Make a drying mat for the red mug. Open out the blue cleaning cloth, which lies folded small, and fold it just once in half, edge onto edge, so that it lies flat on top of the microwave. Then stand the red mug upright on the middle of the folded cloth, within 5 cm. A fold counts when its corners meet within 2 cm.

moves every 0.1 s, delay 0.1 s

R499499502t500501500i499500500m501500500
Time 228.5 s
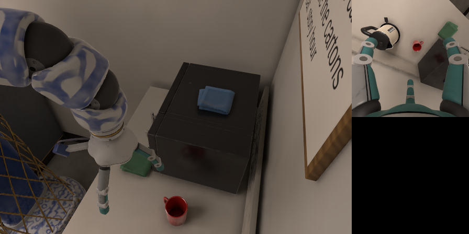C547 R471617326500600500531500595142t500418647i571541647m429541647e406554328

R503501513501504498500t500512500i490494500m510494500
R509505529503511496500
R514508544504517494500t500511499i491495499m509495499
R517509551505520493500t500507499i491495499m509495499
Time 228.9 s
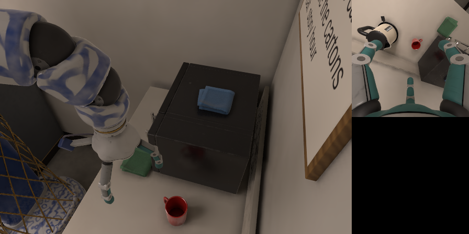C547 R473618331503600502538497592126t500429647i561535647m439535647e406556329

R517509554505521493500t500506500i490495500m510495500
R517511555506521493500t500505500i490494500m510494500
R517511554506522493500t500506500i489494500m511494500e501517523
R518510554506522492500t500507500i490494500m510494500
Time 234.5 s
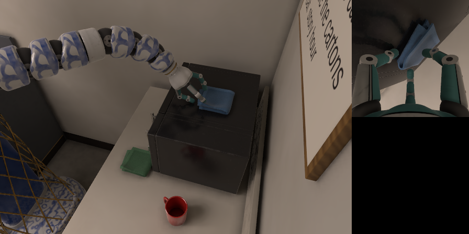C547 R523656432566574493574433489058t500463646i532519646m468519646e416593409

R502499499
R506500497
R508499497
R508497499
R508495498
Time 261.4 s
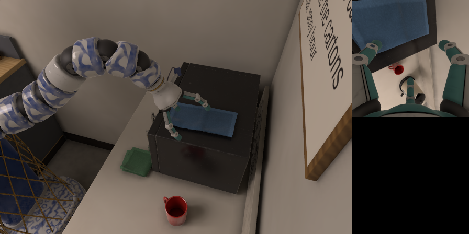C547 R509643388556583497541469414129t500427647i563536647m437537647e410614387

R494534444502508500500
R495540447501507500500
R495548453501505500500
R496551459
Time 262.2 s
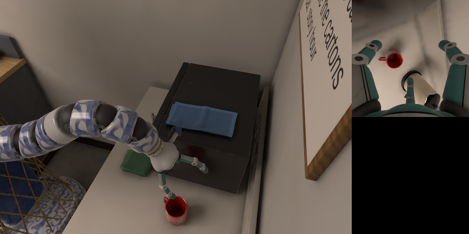C547 R506674355554584492530472409129t500427647i563536647m437537647e406637369

R497553484
R498548490
R497534495
R498517498
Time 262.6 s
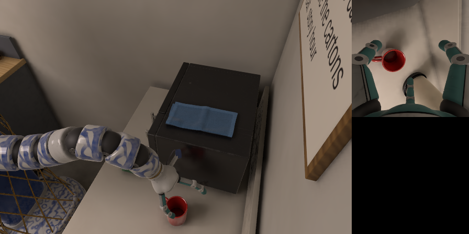C547 R505693348554584492529472408129t500427647i563536647m437537647e403648364

hold
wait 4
R500498502
hold
hold
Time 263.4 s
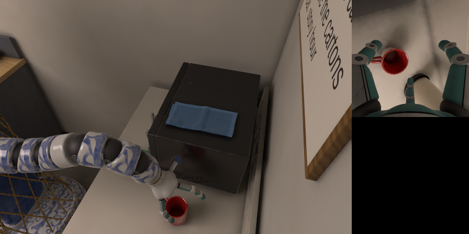C547 R505697347554584492529472408129t500427647i563536647m437537647e402650363

hold
R497513499
R495527498501501499500
R494534498
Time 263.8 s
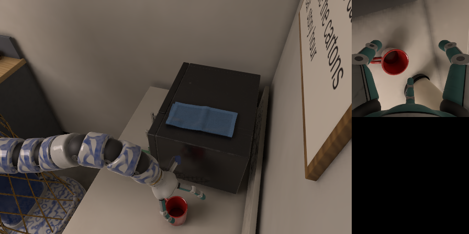C547 R505699347554584492529472408129t500427647i563536647m437537647e402650363

R495530499
R498525500
R499522501
R499516502
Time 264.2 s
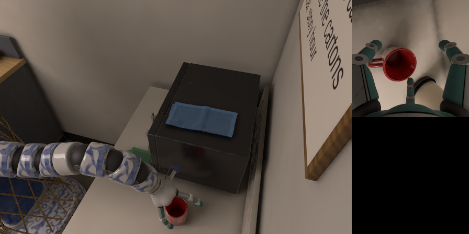C547 R504710346555583492528473408129t500427647i563536647m437537647e399657362

hold
R499501501
hold
hold
Rt500515502m512493502
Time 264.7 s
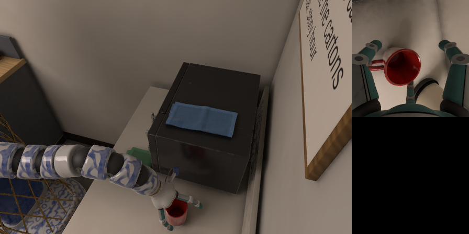C547 R504713346555583492528473408129t500427647i563536647m437537647e399658362

Rt500518502m520488503
Rt500516502m520488503
Rt500511499m520489500
Rt500508499m518490499
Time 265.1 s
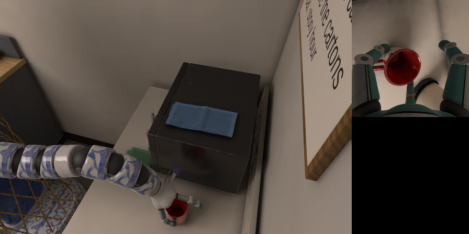C547 R504713346555583492528473408104t500444649i563536647m455526650e399658362

Rt500507498m519489497
Rt500509498m518488496
Rt500513497m517485496
Rt500518497m515481495
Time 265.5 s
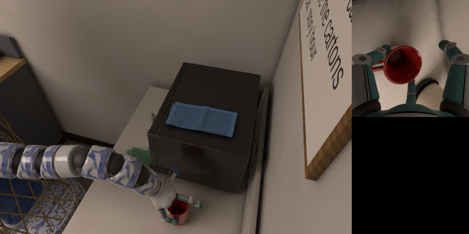C547 R504713346555583492528473408096t500446647i563536647m467524649e399658362

Rt500523496m512478495
Rt500528495
Rt500531494
hold
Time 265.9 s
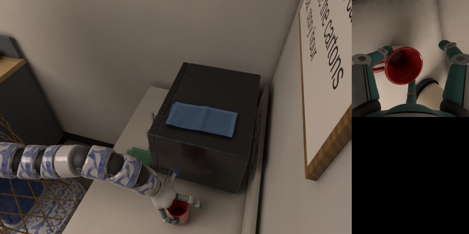C547 R504713346555583492528473408094t500451646i563536647m465526650e399659362

hold
R499488502
R499476502
R500460504
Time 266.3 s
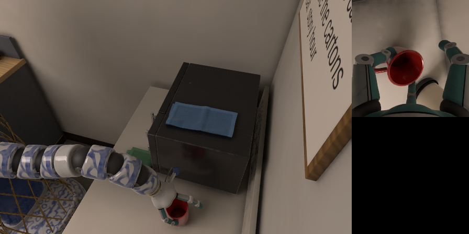C547 R504711346555583492528473408094t500455646i563536647m461529650e399658362

R500449505
R502439507
R502433507
R502431509
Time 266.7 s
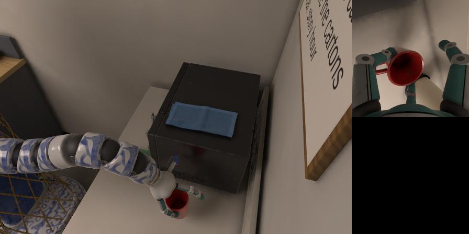C547 R504695348555583492528473408094t500457646i563536647m460529650e400652364

R502430509
R503429509
R502431508
R502431508
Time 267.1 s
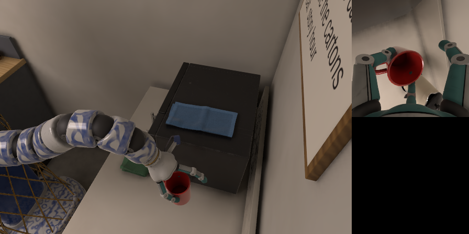C547 R505672350555583492528473408094t500457646i563536647m460529650e404639366

R502430508499499501500
R502431511
R504433515
R509441527500500500500e513447506
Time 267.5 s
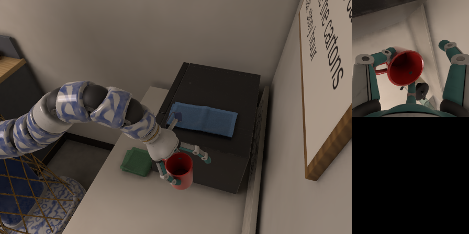C547 R506649353555583492529472408094t500457646i563536647m460529650e409623367

R514454540
R518469552
R520483559
R522493564
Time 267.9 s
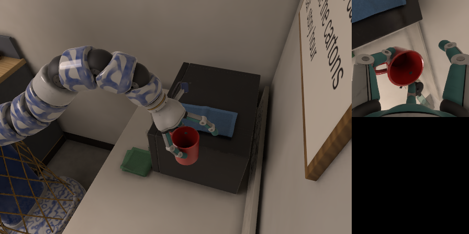C547 R512635366555583492529472408094t500457646i563536647m460529650e413607371

R522497564
R521499564501499500500
R520498561
R517499553
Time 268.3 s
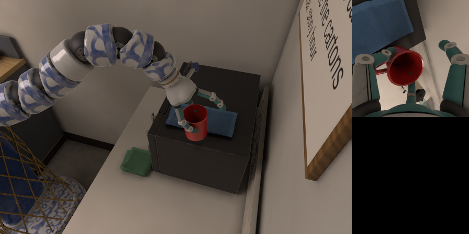C547 R521634390554584493529473408094t500457646i563536647m460529650e420594384

R515498543500499499500
R512500537
R511499533e508470526
R508506527e507486526
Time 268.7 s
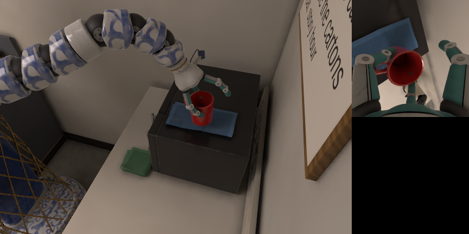C547 R525634402555583493530472409094t500457646i563536647m460529650e422586391

R505513521
R502521512
R500522505
R499517502
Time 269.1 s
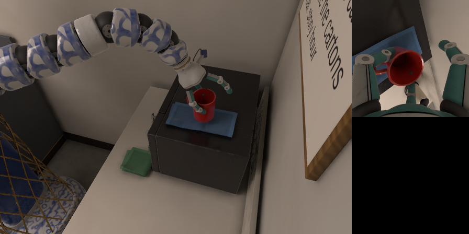C547 R528639408555583493530473409094t500457646i563536647m460529650e424584398

R498511501
R498506500
R498504500
R498503500
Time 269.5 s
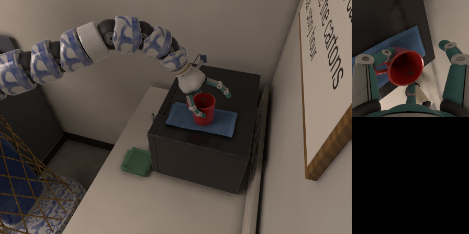C547 R528643409555583493530473409094t500457646i563536647m460529650e424588398

hold
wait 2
Rt500480501m486508500
Rt500473498m480511497
Rt500471497
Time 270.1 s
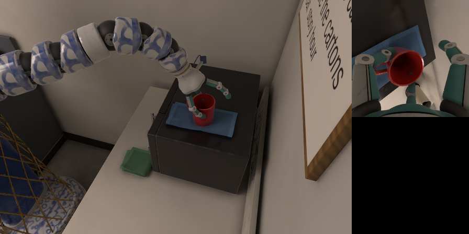C547 R528644409555583493530473409095t500455646i563536647m460529650e424589398

Rt500478496m481510495
Rt500493500m492502498
Rt500499503m497498500
Rt500504503m501496501
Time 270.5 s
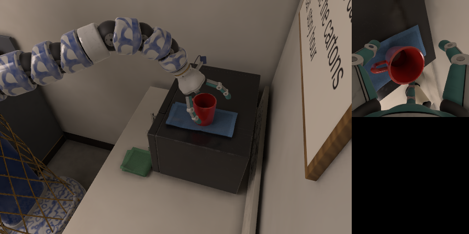C547 R528644409555583493530473409132t500424644i563536647m437540646e424589398

Rt500504502m502496500
hold
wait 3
R498500500
hold
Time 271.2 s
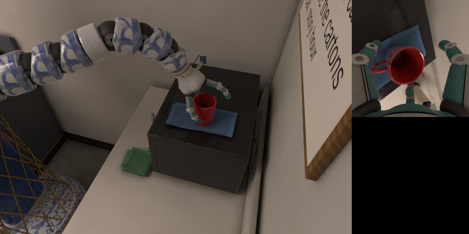C547 R528644409555583493530473409126t500429647i563536647m439535647e424589398

hold
hold
R499485501
R499472501
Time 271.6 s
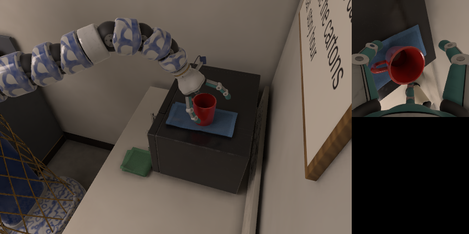C547 R528644408555583493530473409126t500429647i563536647m439535647e424590398

R497461501
R494459500
R489462500
R483466499
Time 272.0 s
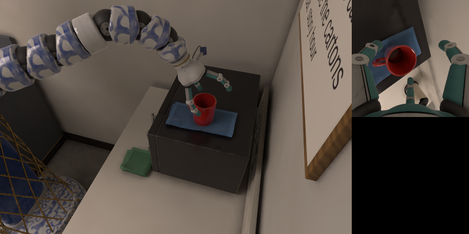C547 R527634408555583493530473409126t500429647i563536647m439535647e423583398

R480468498
R476467497
R470463498
R468462497
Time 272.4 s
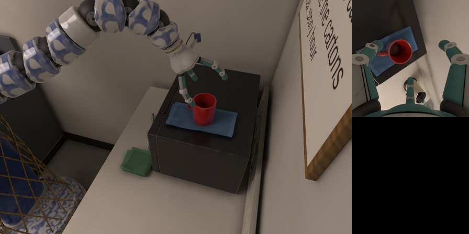C547 R521623408555583493530473409126t500429647i563536647m439535647e421584397

R476472498
R487485499
hold
hold
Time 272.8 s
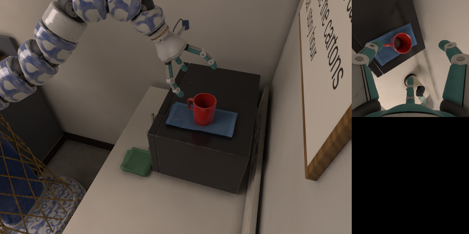C547 R513613407555583493530473409126t500429647i563536647m439535647e417585398

hold
hold
hold
hold
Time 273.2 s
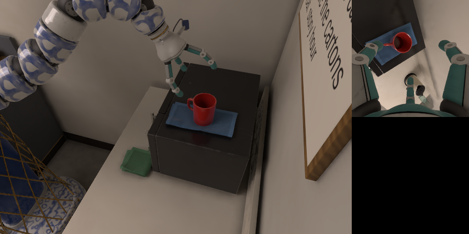C547 R513613407555583493530473409126t500429647i563536647m439535647e417585398

hold
hold
hold
hold
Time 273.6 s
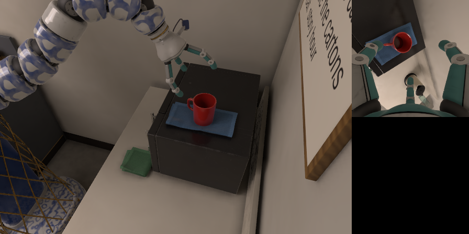C547 R513613407555583493530473409126t500429647i563536647m439535647e417584398

hold
hold
hold
hold
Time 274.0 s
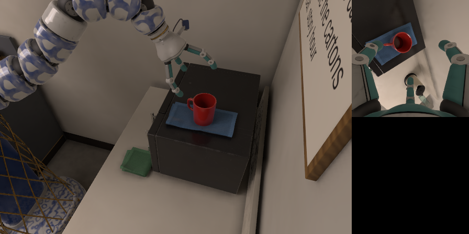C547 R513613407555583493530473409126t500429647i563536647m439535647e417584398

done
